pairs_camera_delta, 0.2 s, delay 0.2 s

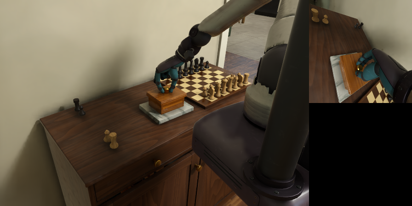R 45 -54 961, 2 86 51, -98 -8 17, 15, tips 14 29 125, 24 59 125, 6 60 125, -10 42 56, -22 41 51. Base. Camera 537, -1 -86 -51

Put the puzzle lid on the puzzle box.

position x=+0 y=+2 z=+1 rotation rx=+0.0 ry=+0.1 rz=-0.1 grip=-4 thumb thumb_x=+0 thumb_y=+1 thumb_z=+0 index index_x=+0 index_y=-1 index_z=-1 middle middle_x=+0 middle_y=-1 middle_z=-1 ring ring_x=+0 ring_y=+0 ring_z=+0 little little_x=+0 little_y=+0 little_z=+0 | base forward=+0 left=+0 turn_left=+0.0
